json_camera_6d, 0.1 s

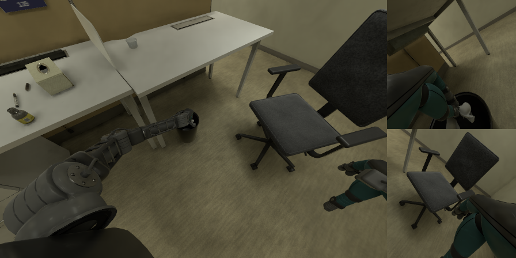R 335 132 297, 0 56 83, 74 -55 37, 96, tips 15 -12 123, 21 106 124, 4 106 125, -13 107 122. L -22 -82 990, 7 32 95, -26 92 -29, 0, tips 14 -37 126, 21 -50 125, 4 -48 126, -12 -47 122. Base. Head 48 56. Camera 1166, 0 -56 -83
{"right": {"position": [0.335, 0.132, 0.297], "rotation": [-0.669, -0.616, 0.416, 0.743, -0.555, 0.374], "gripper": 0.096, "thumb": [0.015, -0.012, 0.123], "index": [0.021, 0.106, 0.124], "middle": [0.004, 0.106, 0.125], "ring": [-0.013, 0.107, 0.122]}, "left": {"position": [-0.022, -0.082, 0.990], "rotation": [0.963, 0.225, -0.146, -0.259, 0.921, -0.290], "gripper": 0.000, "thumb": [0.014, -0.037, 0.126], "index": [0.021, -0.050, 0.125], "middle": [0.004, -0.048, 0.126], "ring": [-0.012, -0.047, 0.122]}, "base": [0.000, 0.000, 0.000], "head": [0.838, 0.977]}

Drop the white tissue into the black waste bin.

{"right": {"position": [0.335, 0.132, 0.297], "rotation": [-0.669, -0.616, 0.416, 0.743, -0.555, 0.374], "gripper": 0.096, "thumb": [0.015, -0.012, 0.123], "index": [0.021, 0.106, 0.124], "middle": [0.004, 0.106, 0.125], "ring": [-0.013, 0.107, 0.122]}, "left": {"position": [-0.034, -0.093, 1.014], "rotation": [0.964, 0.224, -0.145, -0.258, 0.922, -0.288], "gripper": 0.000, "thumb": [0.017, -0.054, 0.121], "index": [0.020, -0.040, 0.122], "middle": [0.005, -0.044, 0.124], "ring": [-0.012, -0.047, 0.122]}, "base": [0.000, 0.000, 0.000], "head": [0.837, 0.977]}
